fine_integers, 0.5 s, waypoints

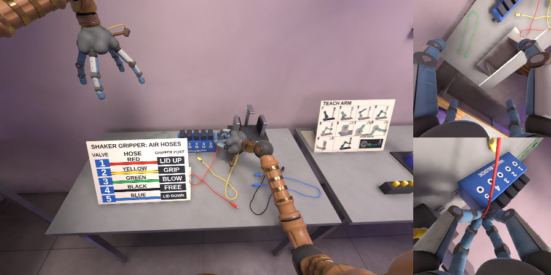R 807 -96 105, 68 60 -41, 35 22 91, 5, tips 0 -15 177, 14 9 177, -1 10 175, -9 -2 174. L 765 336 476, 0 0 -100, 0 -100 0, 195, tips 0 110 179, 110 0 179, 0 -110 179, -110 0 179. Base. Camera 120 -2 781, 72 -3 -70, -4 -100 0
80667,-9612,10460,10374,20974,14019,480,0,-1488,17704,1396,853,17654,-76,952,17455,-892,-241,17388,76543,33633,47636,31415,7,-37,19540,0,10977,17882,10985,0,17878,0,-10985,17877,-10984,-1,17878,0,0,0

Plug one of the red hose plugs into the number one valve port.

80491,-9837,10689,10376,20985,14014,0,0,-485,17201,-104,53,16852,24,-45,16856,-92,-38,16887,76538,33626,47628,31423,7,-19,19540,0,10978,17881,10985,0,17878,0,-10986,17877,-10985,-1,17878,-13,-7,-5
